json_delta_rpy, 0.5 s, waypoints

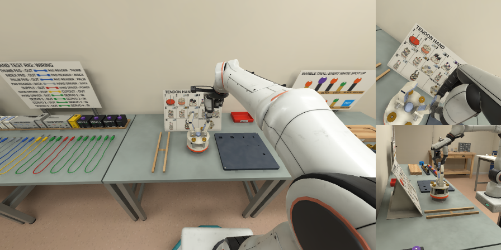R 599 57 228, 1 0 -100, 100 4 1, 3, tips 22 49 176, 23 82 178, 10 64 89, -15 61 79, -31 60 72. Base. Camera 27 158 620, 78 1 -62, 1 -100 0

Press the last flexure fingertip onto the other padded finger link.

{"arm": {"position": {"x": 0.0, "y": 0.0, "z": -6.0}, "rotation": {"roll": 1.5, "pitch": -0.4, "yaw": 0.0}, "grip": 0.00, "thumb": {"thumb_x": 2.3, "thumb_y": 23.4, "thumb_z": -7.8}, "index": {"index_x": 3.5, "index_y": -22.3, "index_z": -8.9}, "middle": {"middle_x": -0.1, "middle_y": 0.1, "middle_z": 0.0}, "ring": {"ring_x": 0.5, "ring_y": -0.3, "ring_z": 0.3}, "little": {"little_x": 1.1, "little_y": -0.9, "little_z": 0.8}}, "base": {"forward": -0.2, "left": 0.0, "turn_left": 0.0}}
